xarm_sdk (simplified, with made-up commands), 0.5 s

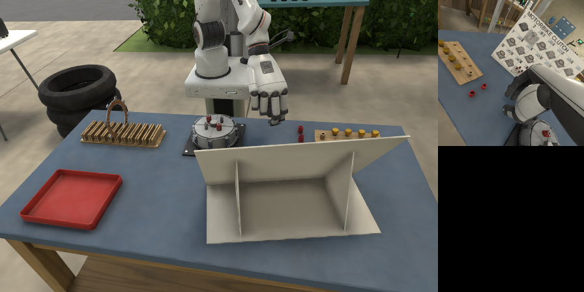R 501 297 96, -1 1 -100, 92 38 -1, 22, tips 22 45 176, 33 88 178, 9 88 177, -14 57 94, -30 56 84. Base. Camera 1304 316 636, -75 -19 -64, -19 98 -7
arm.set_servo_cartesian([501.3, 297.5, 95.9, -179.6, -0.8, 112.5])
arm.set_gripper_position(136)
arm.move_thumb(21.7, 45.3, 176.3)
arm.move_index(33.4, 88.5, 178.1)
arm.move_middle(9.0, 88.3, 177.5)
arm.move_ring(-13.9, 57.1, 93.8)
arm.move_little(-30.5, 55.8, 84.2)
base.move(0.0, 0.0, 0.0)

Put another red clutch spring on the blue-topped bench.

arm.set_servo_cartesian([504.8, 203.0, 123.3, -179.7, 0.4, 78.5])
arm.set_gripper_position(135)
arm.move_thumb(21.7, 45.0, 176.4)
arm.move_middle(9.1, 87.5, 177.4)
arm.move_ring(-14.0, 57.2, 93.2)
arm.move_little(-30.4, 56.2, 83.5)
